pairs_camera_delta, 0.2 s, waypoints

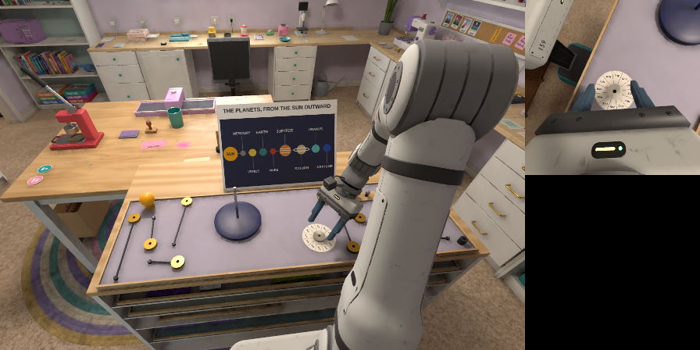R 169 148 711, -41 83 37, -57 -55 61, 65. Base. Camera 658, 0 -74 -67

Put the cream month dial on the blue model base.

position x=+0 y=+0 z=+0 rotation rx=+0.1 ry=+0.0 rz=-0.1 grip=-5 | base forward=+0 left=+0 turn_left=+0.0
